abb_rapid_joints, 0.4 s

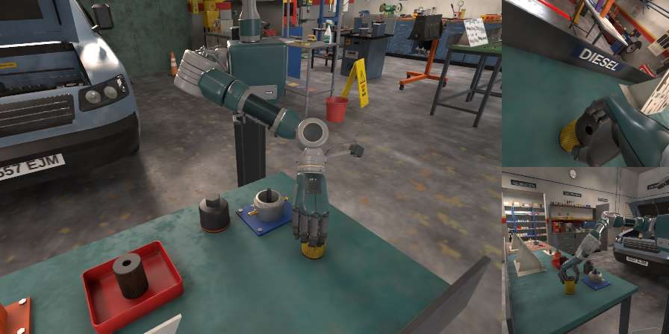R joints 99 4 -118 70 -112 62 -90, 671 70 63, 0 0 -100, 98 -20 0, 46, tips 15 16 124, 21 77 125, 3 77 125, -13 71 122, -28 73 109. Torso joints 681. Base. Camera 1160 -119 531, -86 8 -50, 11 99 -3
MoveAbsJ [98.8,4.1,-118.1,70.3,-112.0,61.8,-90.2], vmax, fine, tool0;
g_MoveTo 46.2;
Set_thumb [15.2,15.7,124.1];
Set_index [20.9,77.2,125.3];
Set_middle [3.3,76.6,125.0];
Set_ring [-12.9,71.3,121.7];
Set_little [-27.6,73.3,109.4];
Set_torso [680.9];
Set_base [0.0,0.0,0.0];

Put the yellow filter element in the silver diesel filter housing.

MoveAbsJ [99.4,4.4,-117.8,70.8,-111.6,62.1,-90.4], vmax, fine, tool0;
g_MoveTo 31.2;
Set_thumb [17.0,40.3,118.4];
Set_index [20.3,58.6,121.5];
Set_middle [3.8,67.7,123.1];
Set_ring [-12.9,69.5,121.7];
Set_little [-27.5,71.5,109.4];
